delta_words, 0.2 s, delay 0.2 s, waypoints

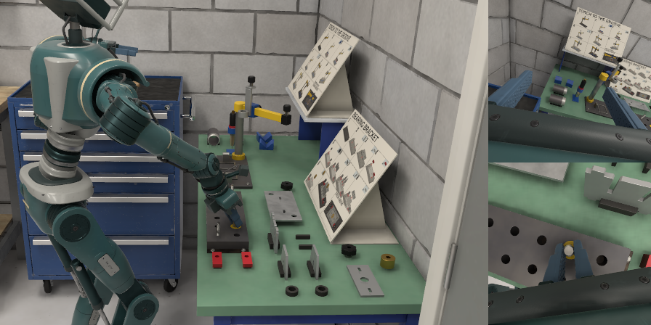R 4 706 1368, 40 87 27, 56 0 -83, 14. L -404 393 2126, 99 12 11, 12 -8 -99, 110. Base. Camera 750, 1 36 93, 100 -4 0

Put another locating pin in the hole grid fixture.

R tipaway 0 open 40 L right 0 B500500500
